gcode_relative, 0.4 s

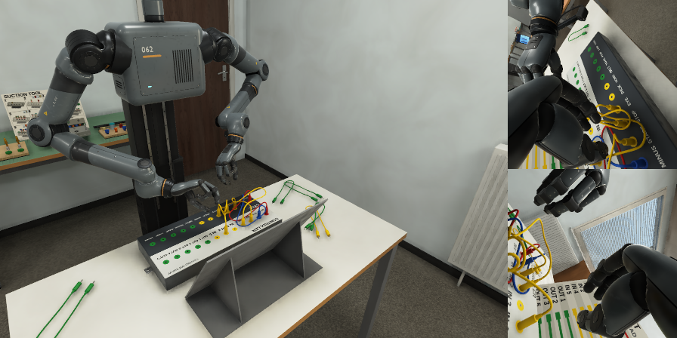R 358 -8 176, 67 35 -66, 19 78 60, 24, tips 17 27 123, 25 67 125, 6 67 125, -13 40 67. L 261 142 181, 30 11 -95, -14 99 7, 25, tips 17 -26 124, 25 -67 125, 6 -67 125, -13 -40 67. Base. Camera 1104 -448 763, -68 57 -46, 63 77 2

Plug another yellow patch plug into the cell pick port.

T1 G91 G1 X0.0 Y0.0 Z0.0 A0.0 B0.0 C0.0 S23.7
T2 G91 G1 X16.5 Y32.7 Z30.4 A2.7 B4.8 C12.2 S25.2
